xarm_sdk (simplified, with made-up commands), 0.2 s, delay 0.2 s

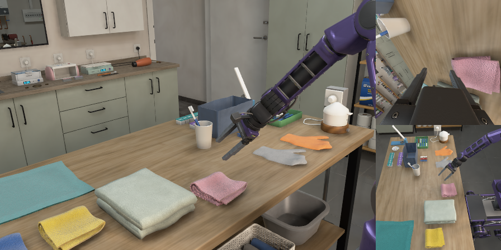R 569 -93 113, 65 19 -73, -74 37 -56, 59. Camera -108 663 554, 70 -63 -33, -68 -74 -4
arm.set_servo_cartesian([569.1, -92.6, 112.5, -142.4, 22.2, -100.2])
arm.set_gripper_position(626)

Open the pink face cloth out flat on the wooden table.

arm.set_servo_cartesian([493.3, -39.9, 102.3, -156.3, 3.7, -89.7])
arm.set_gripper_position(669)
